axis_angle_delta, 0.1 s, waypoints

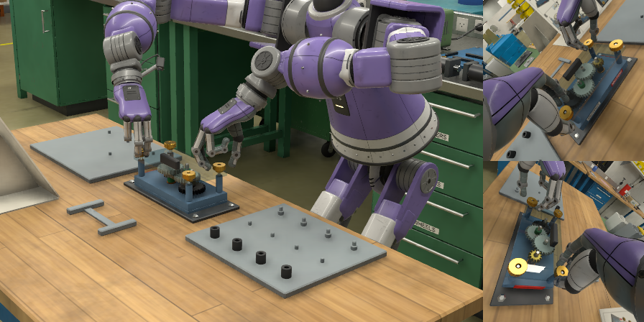R 551 -87 92, 0 0 -100, 39 92 0, 16, tips 16 31 124, 23 62 125, 4 61 125, -10 43 56. L 473 88 96, 0 0 -100, -91 42 0, 37, tips 15 -21 125, 24 -72 125, 6 -73 125, -10 -40 66. Base. Camera 1408 1310 662, -59 -73 -34, -78 63 1

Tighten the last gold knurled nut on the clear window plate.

right position: 0.0 0.1 0.1; rotation: -0.10 -0.10 -0.99 3.5; gripper: 0.1; thumb: 0.8 3.4 -1.5; index: -0.3 -1.7 -0.6; middle: 0.1 -1.6 -0.7; ring: 0.0 -0.1 0.0
left position: 0.0 0.0 0.0; thumb: 0.0 0.0 0.0; index: 0.0 -0.1 0.0; middle: 0.0 0.0 0.0; ring: 0.0 0.0 -0.1
base: 0.0 0.0 0.0
